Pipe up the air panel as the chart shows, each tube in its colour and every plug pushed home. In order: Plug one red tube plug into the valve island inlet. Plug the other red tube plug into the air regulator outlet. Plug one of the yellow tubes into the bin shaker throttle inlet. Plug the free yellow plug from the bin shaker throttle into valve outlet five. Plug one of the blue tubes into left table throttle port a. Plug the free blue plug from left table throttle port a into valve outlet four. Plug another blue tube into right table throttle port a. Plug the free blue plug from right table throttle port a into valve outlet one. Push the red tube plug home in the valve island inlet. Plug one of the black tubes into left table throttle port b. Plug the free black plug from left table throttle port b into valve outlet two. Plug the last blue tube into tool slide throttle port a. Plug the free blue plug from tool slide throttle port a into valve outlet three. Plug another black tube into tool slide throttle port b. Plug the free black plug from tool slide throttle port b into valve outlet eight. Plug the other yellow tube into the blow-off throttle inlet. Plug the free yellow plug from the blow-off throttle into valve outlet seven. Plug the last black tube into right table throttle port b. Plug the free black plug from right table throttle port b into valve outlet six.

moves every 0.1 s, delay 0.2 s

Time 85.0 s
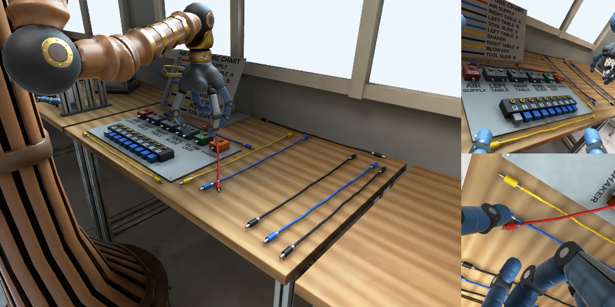C527 R483583468501600497586500551090t500445679i474500614m500555679r455500679e428522383 L337564543598498518504405468196t500610679i610500679m500390679r390500679e287495455

Rr513500495
Rr513500495
Rr512500494
Rr512500494
Rr511500494
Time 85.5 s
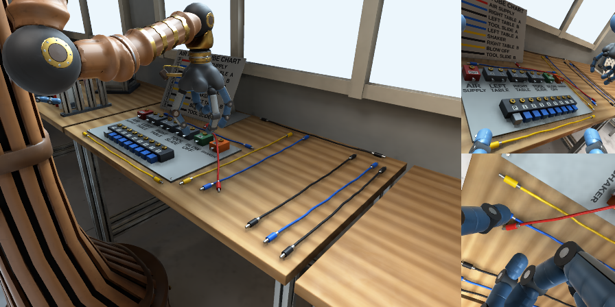C527 R483583468501600497586500551090t500445679i474500614m500555679r470500675e428522383 L337564543598498518504405468196t500610679i610500679m500390679r390500679e287495455

Rr510500496
Rr509500496
Rr508500496
Rr509500496
Rr508500496
